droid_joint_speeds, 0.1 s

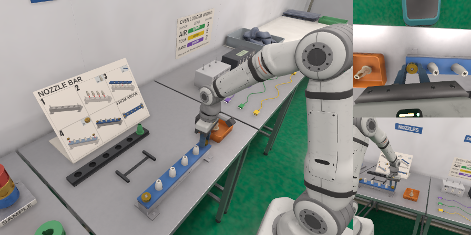R joints 17 17 120 0 43 -20, 473 -127 80, 0 0 -100, -5 100 0, 29. Torso joints 455. Base. Camera 205 504 716, 43 -66 -61, -82 -57 4

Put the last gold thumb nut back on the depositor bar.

[0.01, -0.01, 0.02, 0.03, -0.03, 2.13, 0.84, 0.000, 0.000, 0.000, 0.00]
